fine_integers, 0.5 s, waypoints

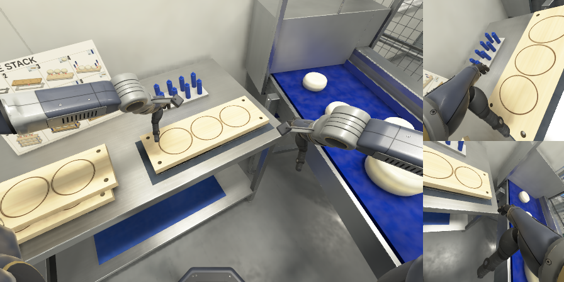R 480 -250 132, -4 0 -100, 100 -7 -4, 96, tips 15 -31 112, 21 123 112, 4 124 114, -13 125 110, -29 120 89. L 582 162 133, -4 0 -100, -100 7 4, 96, tips 15 30 112, 21 -123 112, 4 -124 114, -13 -124 110, -29 -121 89. Base. Head 0 52. Camera 110 -2 636, 62 0 -79, 0 -100 0
48042,-24958,13152,-22728,-21294,371,9600,1513,-3052,11214,2088,12349,11202,421,12416,11363,-1251,12490,10961,-2913,12033,8904,58219,16226,13251,21287,-22752,-438,9600,1507,3040,11206,2098,-12341,11225,407,-12438,11388,-1261,-12442,10991,-2924,-12071,8862,0,0,0,-12,8996

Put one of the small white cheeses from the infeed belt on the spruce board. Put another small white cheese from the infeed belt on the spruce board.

48020,-24965,13163,-22739,-21301,388,9600,1418,-3102,11193,2121,12444,11263,426,12414,11353,-1238,12463,11032,-2914,12027,8927,58196,16231,13275,21466,-22562,-383,9570,1490,2991,11282,2094,-12345,11220,404,-12441,11382,-1256,-12369,11050,-2920,-12082,8858,-5163,-2652,-2300,16,9000
